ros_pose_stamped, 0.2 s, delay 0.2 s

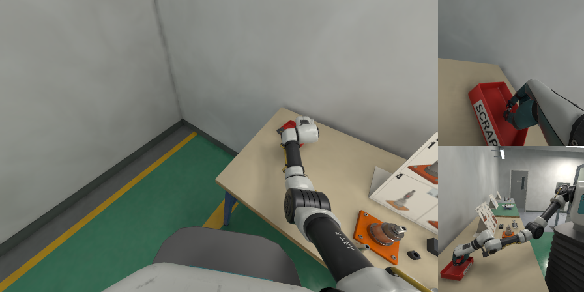R 712 -321 33, 34 -25 -91, 93 -8 37, 1, tips 16 34 124, 16 55 126, 7 45 63, -10 43 56, -22 41 51. Base. Camera 76 7 628, 62 9 -78, 14 -99 0
pose: {position: {x: 0.7125, y: -0.3209, z: 0.0335}, orientation: {x: 0.732, y: 0.646, z: 0.045, w: 0.211}}
gripper: {position: 0.0006}
thumb: {thumb_x: 0.0155, thumb_y: 0.0343, thumb_z: 0.1241}
index: {index_x: 0.0161, index_y: 0.0549, index_z: 0.1258}
middle: {middle_x: 0.0065, middle_y: 0.0448, middle_z: 0.0630}
ring: {ring_x: -0.0100, ring_y: 0.0432, ring_z: 0.0557}
little: {little_x: -0.0217, little_y: 0.0415, little_z: 0.0506}
base: {forward: 0.0000, left: 0.0000, turn_left: 0.000}

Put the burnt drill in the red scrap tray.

pose: {position: {x: 0.7125, y: -0.3209, z: 0.0335}, orientation: {x: 0.733, y: 0.645, z: 0.044, w: 0.210}}
gripper: {position: 0.0083}
thumb: {thumb_x: 0.0155, thumb_y: 0.0271, thumb_z: 0.1243}
index: {index_x: 0.0150, index_y: 0.0633, index_z: 0.1256}
middle: {middle_x: 0.0065, middle_y: 0.0448, middle_z: 0.0640}
ring: {ring_x: -0.0104, ring_y: 0.0427, ring_z: 0.0557}
little: {little_x: -0.0211, little_y: 0.0411, little_z: 0.0509}
base: {forward: -0.0001, left: 0.0000, turn_left: 0.000}
